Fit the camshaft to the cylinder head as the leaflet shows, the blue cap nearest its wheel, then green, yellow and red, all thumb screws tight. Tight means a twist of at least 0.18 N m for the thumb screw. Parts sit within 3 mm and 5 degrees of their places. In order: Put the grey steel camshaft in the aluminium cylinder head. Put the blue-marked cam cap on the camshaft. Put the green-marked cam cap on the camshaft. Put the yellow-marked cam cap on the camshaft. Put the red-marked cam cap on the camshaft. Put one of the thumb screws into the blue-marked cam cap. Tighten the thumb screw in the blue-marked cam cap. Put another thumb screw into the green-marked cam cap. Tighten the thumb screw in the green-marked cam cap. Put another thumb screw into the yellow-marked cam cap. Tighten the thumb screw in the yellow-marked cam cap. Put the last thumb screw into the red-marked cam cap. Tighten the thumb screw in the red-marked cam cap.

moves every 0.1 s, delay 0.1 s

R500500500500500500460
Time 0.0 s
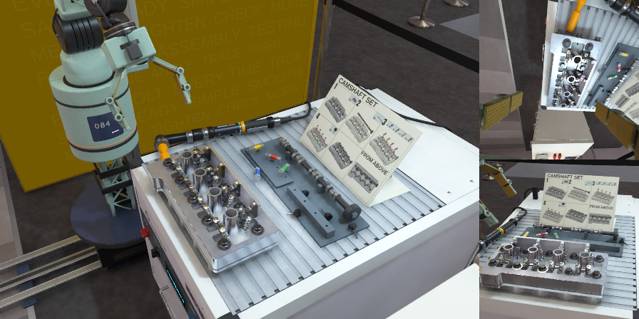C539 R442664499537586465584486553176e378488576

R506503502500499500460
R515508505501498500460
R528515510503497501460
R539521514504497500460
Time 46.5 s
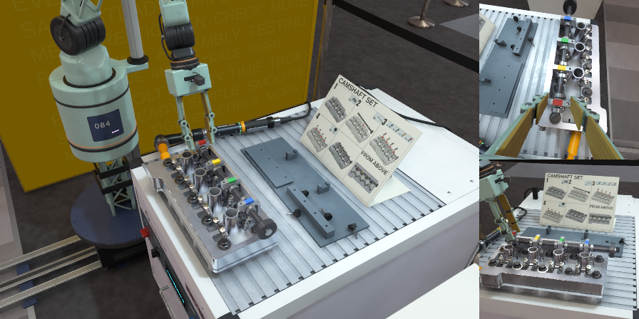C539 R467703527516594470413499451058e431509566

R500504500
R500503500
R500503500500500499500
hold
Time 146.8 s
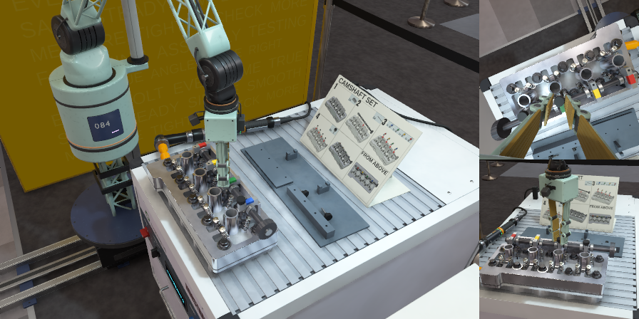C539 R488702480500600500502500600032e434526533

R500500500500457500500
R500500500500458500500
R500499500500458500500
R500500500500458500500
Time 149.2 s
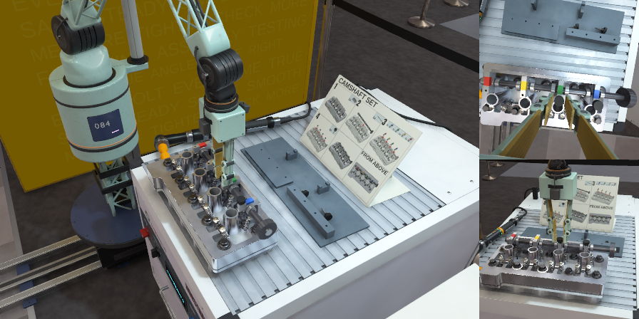C539 R488701480500600500554500416032e433526533

R500499500500458500500
R500499500500458500500
R500500500500458500500
R500500500500457500500
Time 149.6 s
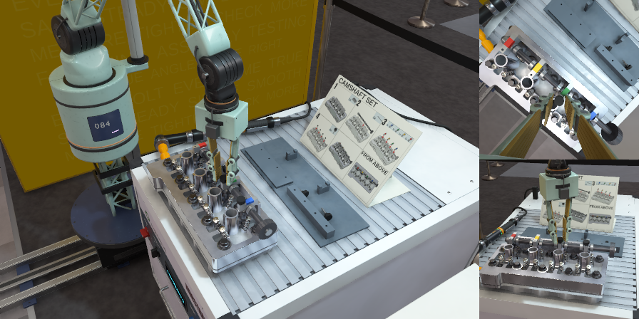C539 R488701480500600500592500462032e433526533

R500500500500457500500
R500499500500458500500
R500500500500465500500
R500500500500480500500
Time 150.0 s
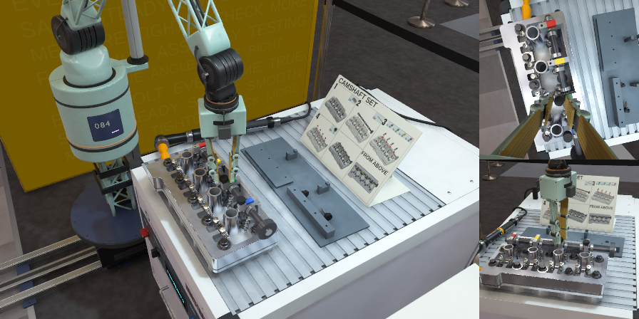C539 R488701480500600500598500522032e433526533

hold
hold
R500500500500500500468
hold
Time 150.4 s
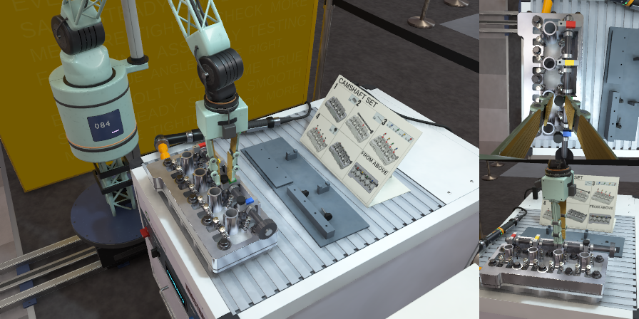C539 R488701480500600500592500539032e433526533

hold
hold
hold
hold
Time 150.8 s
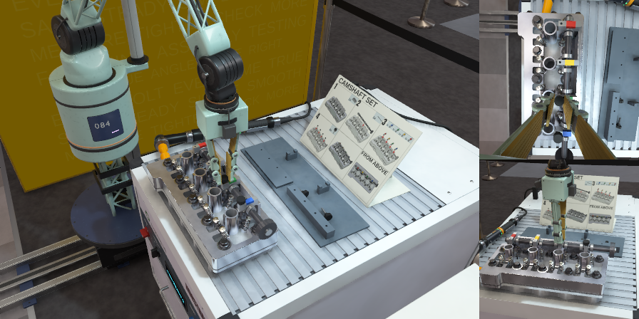C539 R488701480500600500592500540024e433526533

R500500500500507500500
R500500500500522500500
R500500500500536500500
R500500500500542500500
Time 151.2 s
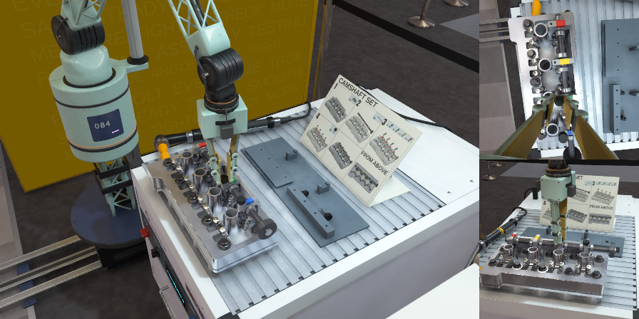C539 R488701480500600500598500520024e433526533

R500500500500542500500
R500500500500542500500
R500500500500542500500
R500500500500543500500
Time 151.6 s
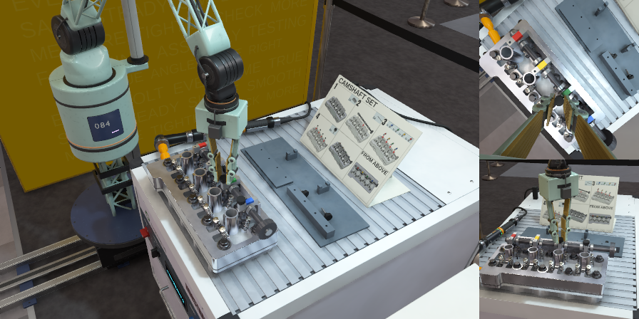C539 R488701480500600500592500461024e433526533

R500500500500543500500
R500500500500542500500
R500500500500542500500
R500500500500542500500
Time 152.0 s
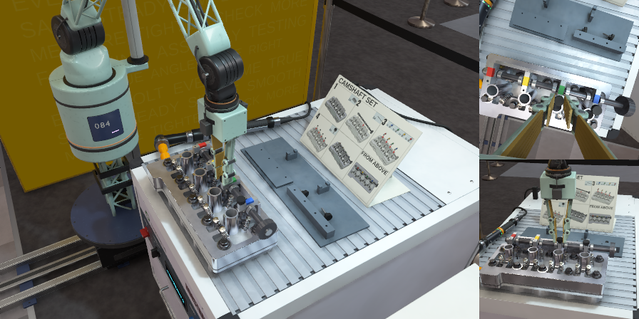C539 R488701480500600500553500415024e433526533

R500500500500542500500
R500500500500542500500
R500500500500543500500
R500500500500543500500
